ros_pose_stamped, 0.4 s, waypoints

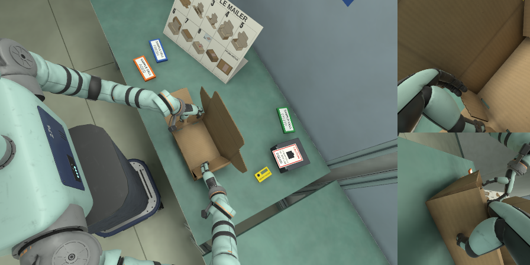R 445 -173 35, 41 23 -88, -7 97 22, 33, tips 12 40 99, 20 89 103, 2 82 105. L 462 65 88, 3 -1 -100, -99 10 -3, 55, tips 13 -6 104, 18 -72 105, 3 -75 105. Base. Camera 231 -232 971, 25 24 -94, 89 -44 12
right_pose: {position: {x: 0.4446, y: -0.1731, z: 0.0349}, orientation: {x: -0.013, y: 0.971, z: 0.116, w: 0.211}}
right_gripper: {position: 0.0334}
right_thumb: {thumb_x: 0.0119, thumb_y: 0.0395, thumb_z: 0.0989}
right_index: {index_x: 0.0205, index_y: 0.0889, index_z: 0.1030}
right_middle: {middle_x: 0.0024, middle_y: 0.0822, middle_z: 0.1053}
left_pose: {position: {x: 0.4618, y: 0.0652, z: 0.0882}, orientation: {x: -0.670, y: 0.742, z: -0.013, w: 0.009}}
left_gripper: {position: 0.0549}
left_thumb: {thumb_x: 0.0127, thumb_y: -0.0059, thumb_z: 0.1044}
left_index: {index_x: 0.0177, index_y: -0.0722, index_z: 0.1055}
left_middle: {middle_x: 0.0034, middle_y: -0.0747, middle_z: 0.1051}
base: {forward: 0.0000, left: 0.0000, turn_left: 0.000}

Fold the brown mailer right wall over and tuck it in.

right_pose: {position: {x: 0.4442, y: -0.1700, z: 0.0295}, orientation: {x: -0.021, y: 0.968, z: 0.126, w: 0.215}}
right_gripper: {position: 0.0000}
right_thumb: {thumb_x: 0.0174, thumb_y: 0.0586, thumb_z: 0.0878}
right_index: {index_x: 0.0178, index_y: 0.0738, index_z: 0.1051}
right_middle: {middle_x: 0.0026, middle_y: 0.0633, middle_z: 0.1044}
left_pose: {position: {x: 0.4616, y: 0.0659, z: 0.0818}, orientation: {x: -0.669, y: 0.743, z: -0.006, w: 0.001}}
left_gripper: {position: 0.0545}
left_thumb: {thumb_x: 0.0125, thumb_y: -0.0059, thumb_z: 0.1042}
left_index: {index_x: 0.0177, index_y: -0.0724, index_z: 0.1051}
left_middle: {middle_x: 0.0034, middle_y: -0.0733, middle_z: 0.1070}
base: {forward: 0.0001, left: -0.0003, turn_left: -0.001}
